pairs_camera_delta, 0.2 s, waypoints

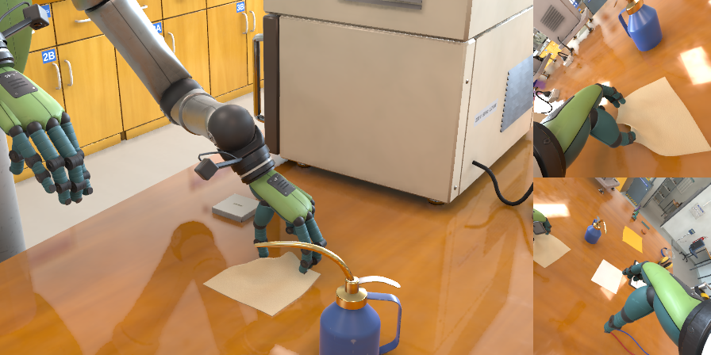R -267 -2 880, 1 90 43, 83 23 -51, 96, tips 15 -12 123, 21 106 124, 4 106 125, -13 107 122, -28 104 102. L 29 126 1148, 0 90 43, -87 -21 44, 60, tips 15 -9 124, 24 -85 125, 6 -85 125, -10 -41 64, -22 -39 58. Camera 630, -1 -91 -43

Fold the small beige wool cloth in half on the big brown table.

R: position x=+0 y=+0 z=+0 | L: position x=-5 y=-9 z=-9 rotation rx=+0.1 ry=+0.0 rz=+0.1 grip=+8 thumb thumb_x=+0 thumb_y=+4 thumb_z=+0 index index_x=+0 index_y=-4 index_z=+0 middle middle_x=+0 middle_y=-3 middle_z=+0 ring ring_x=+0 ring_y=+0 ring_z=+2 little little_x=+0 little_y=+0 little_z=+1
